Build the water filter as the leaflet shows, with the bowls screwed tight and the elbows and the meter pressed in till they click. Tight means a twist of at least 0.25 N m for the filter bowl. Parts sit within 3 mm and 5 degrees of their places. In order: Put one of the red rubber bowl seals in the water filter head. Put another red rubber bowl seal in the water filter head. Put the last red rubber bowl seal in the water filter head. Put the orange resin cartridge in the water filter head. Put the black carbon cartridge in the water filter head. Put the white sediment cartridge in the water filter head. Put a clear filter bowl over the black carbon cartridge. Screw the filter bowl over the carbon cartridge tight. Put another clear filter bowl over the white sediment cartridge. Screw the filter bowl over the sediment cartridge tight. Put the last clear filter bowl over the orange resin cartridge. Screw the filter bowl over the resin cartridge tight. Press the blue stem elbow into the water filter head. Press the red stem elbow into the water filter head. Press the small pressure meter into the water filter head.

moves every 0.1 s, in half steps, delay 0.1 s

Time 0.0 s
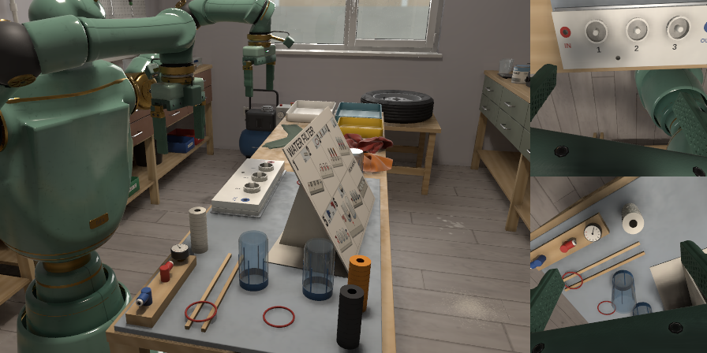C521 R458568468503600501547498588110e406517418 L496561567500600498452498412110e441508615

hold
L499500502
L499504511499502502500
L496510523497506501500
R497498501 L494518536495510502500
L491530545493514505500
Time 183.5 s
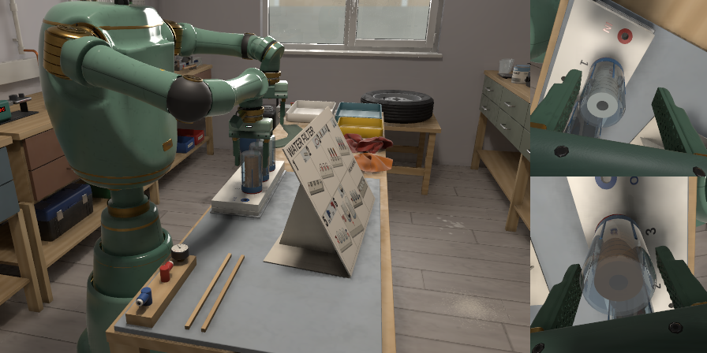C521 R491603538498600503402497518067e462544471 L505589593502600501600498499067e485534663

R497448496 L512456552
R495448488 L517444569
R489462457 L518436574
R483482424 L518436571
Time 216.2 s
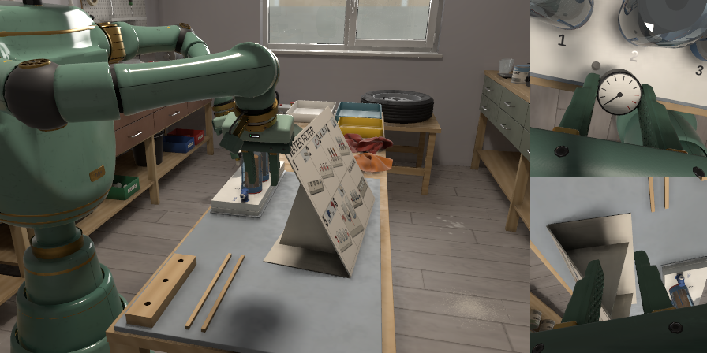C521 R500574435506593535402498521030e425529398 L482609569525596491476497403037e430526629

L503522511
hold
L498498499
hold
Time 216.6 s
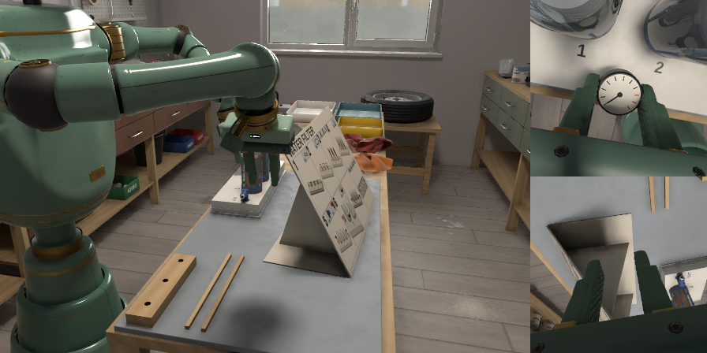C521 R500574435506593535402498521030e425529398 L483613571525596492476498403037e430527629

hold
hold
L500498500500498500500
hold
L501498498
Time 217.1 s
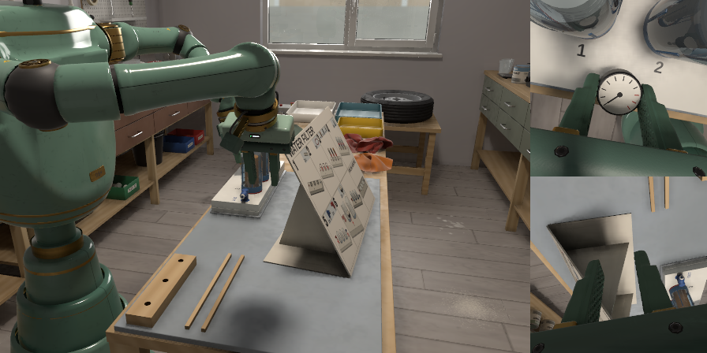C521 R500574435506593535402498521030e425529398 L483613571525596492477498403037e430527629

hold
hold
hold
L500502500
L502508501
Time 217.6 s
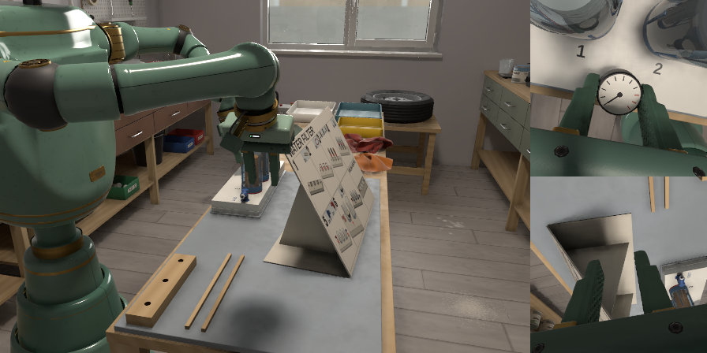C521 R500574435506593535402498521030e425529398 L483613571525596492477498403037e431527628

L503510499500502500500
L502510501
L499510502
L500510500
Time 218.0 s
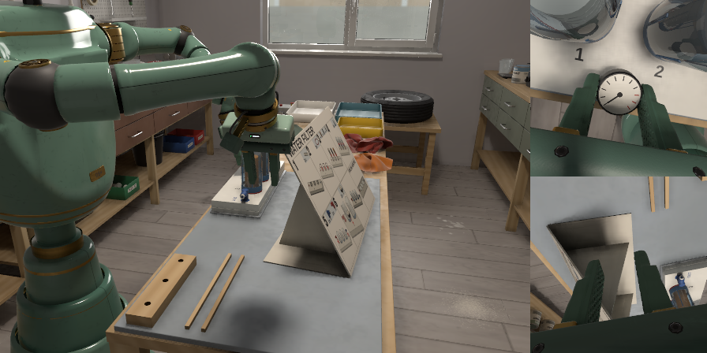C521 R500574435506593535402498521030e425529398 L484615571525596492476498403037e432527628

L500510500
L500510500
L500510500
L500510500
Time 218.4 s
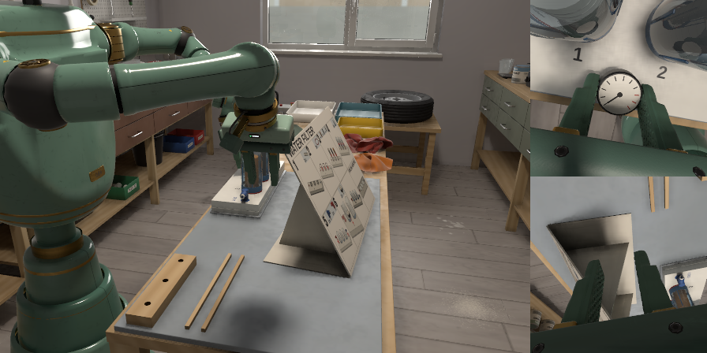C521 R500574435506593535402498521030e425529398 L484617571525596492476498403037e432528627

L500510500
L500512500
L500510500
hold
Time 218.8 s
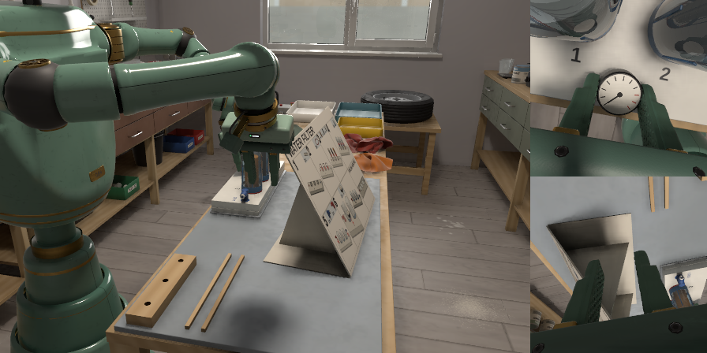C521 R500574435506593535402498521030e425529398 L483620571525596492476498403037e433528627

L502508501
hold
hold
L502502501
L502498501
